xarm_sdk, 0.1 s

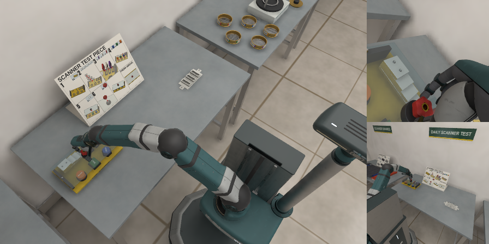R 259 -662 99, 0 0 -100, 27 -96 0, 15, tips 10 26 124, 20 66 125, 6 44 73. Base. Camera 479 13 1301, -45 -29 -85, -61 79 5
arm.set_servo_cartesian([258.8, -661.8, 98.9, 179.9, 0.0, 15.4])
arm.set_gripper_position(130)
arm.move_thumb(9.8, 25.6, 124.4)
arm.move_index(20.5, 66.3, 125.2)
arm.move_middle(6.1, 44.3, 73.3)
base.move(0.0, 0.0, 0.0)

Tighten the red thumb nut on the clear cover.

arm.set_servo_cartesian([258.5, -661.3, 99.3, 179.9, -0.1, 15.4])
arm.set_gripper_position(0)
arm.move_thumb(16.8, 29.7, 123.5)
arm.move_index(15.8, 62.8, 124.2)
arm.move_middle(6.1, 44.3, 72.5)
base.move(-0.1, 0.0, 0.0)
